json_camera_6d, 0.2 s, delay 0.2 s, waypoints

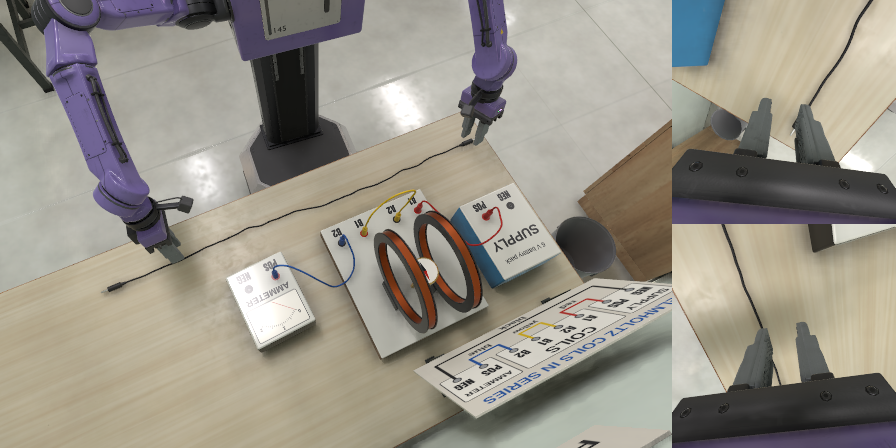R -356 58 994, 17 56 81, 38 72 -58, 28. L 346 -225 1144, 2 61 79, -66 -59 47, 28. Base. Camera 1059, 4 -37 -93
{"right": {"position": [-0.356, 0.058, 0.994], "rotation": [0.909, -0.406, 0.090, 0.380, 0.722, -0.578], "gripper": 0.028}, "left": {"position": [0.346, -0.225, 1.144], "rotation": [-0.751, 0.531, -0.392, -0.660, -0.590, 0.465], "gripper": 0.028}, "base": [0.000, 0.000, 0.000]}

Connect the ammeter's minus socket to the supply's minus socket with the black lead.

{"right": {"position": [-0.428, 0.080, 0.979], "rotation": [0.909, -0.368, 0.197, 0.417, 0.786, -0.457], "gripper": 0.028}, "left": {"position": [0.347, -0.239, 1.142], "rotation": [-0.837, 0.496, -0.230, -0.546, -0.732, 0.407], "gripper": 0.028}, "base": [0.000, 0.000, 0.001]}
